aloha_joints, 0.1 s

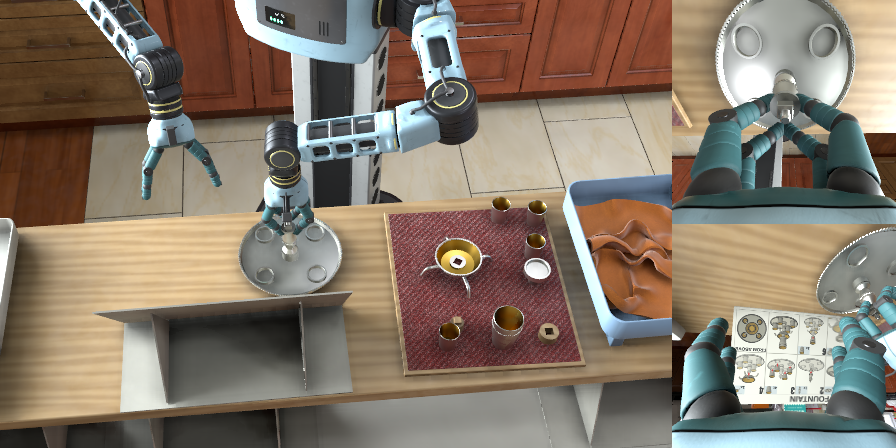R joints -58 142 58 111 93 -48 -54, 519 -80 206, 38 27 -88, -58 82 0, 112, tips 19 -66 131, 19 66 131, -19 66 131, -19 -66 131. L joints 88 35 -100 103 -93 81 2, 448 105 90, -1 1 -100, 40 -92 -1, 12, tips 19 15 130, 19 -13 130, -19 -5 130, -19 5 130. Torso joints 669. Base. Camera 1494 602 1525, -58 -22 -78, -36 93 0
[1.543, 0.611, -1.738, 1.796, -1.631, 1.409, 0.035, 0.11, 0.019, 0.015, 0.130, 0.019, -0.013, 0.130, -0.019, -0.005, 0.130, -0.019, 0.005, 0.130, -1.006, 2.476, 1.008, 1.940, 1.627, -0.833, -0.938, 1.00, 0.019, -0.066, 0.131, 0.019, 0.066, 0.131, -0.019, 0.066, 0.131, -0.019, -0.066, 0.131, 0.669, 0.000, 0.000, 0.000]

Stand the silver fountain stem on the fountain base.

[1.538, 0.610, -1.741, 1.792, -1.635, 1.405, 0.032, 0.00, 0.019, -0.003, 0.123, 0.019, 0.016, 0.114, -0.019, 0.022, 0.111, -0.019, -0.022, 0.111, -1.008, 2.478, 1.008, 1.937, 1.628, -0.833, -0.940, 1.00, 0.019, -0.066, 0.131, 0.019, 0.066, 0.131, -0.019, 0.066, 0.131, -0.019, -0.066, 0.131, 0.669, 0.000, 0.000, 0.000]
